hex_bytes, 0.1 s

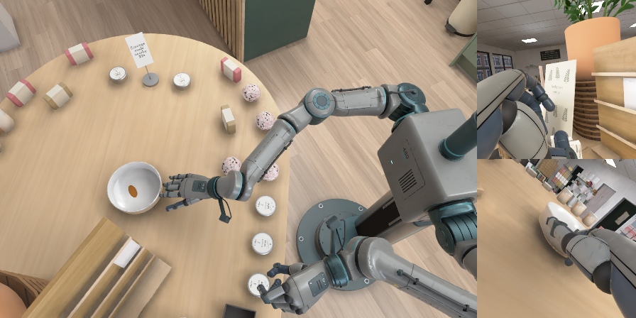R -164 1023 341, -33 94 5, -93 -34 14, 0, tips 65 96 80, 23 121 110, 4 93 116, -14 119 113, -35 108 94. L 49 744 72, -78 62 8, 52 56 64, 14, tips 18 -24 104, 17 -70 105, 7 -37 86, -9 -32 78, -18 -32 70. Camera 1037, 0 90 43, 100 0 0

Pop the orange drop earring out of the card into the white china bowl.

802812804800800800FFF8008008008007D6820800800800800800800800800800800800800800800800DAF800800800800800800800800800800800800800800800
